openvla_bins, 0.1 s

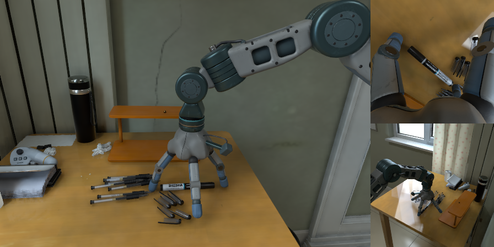R 10 155 670, -3 92 39, -99 2 -12, 160, tips 0 -93 157, 124 0 138, 0 93 157, -124 0 138. Camera 422, 3 -92 -39

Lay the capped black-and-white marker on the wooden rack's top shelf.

128 130 129 128 128 128 255 128 128 128 128 128 128 128 128 128 128 128 128
